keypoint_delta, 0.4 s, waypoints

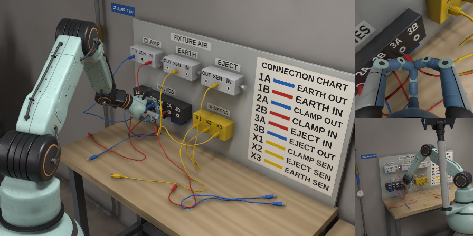R -69 746 1463, 76 55 34, -16 67 -73, 1, tips 0 -8 130, 9 3 133, -8 3 133. Base. Camera 880, 0 46 89, 100 0 0

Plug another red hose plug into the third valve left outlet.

R506491515499518472497510478t500503498i490496493m509496493 B500500500
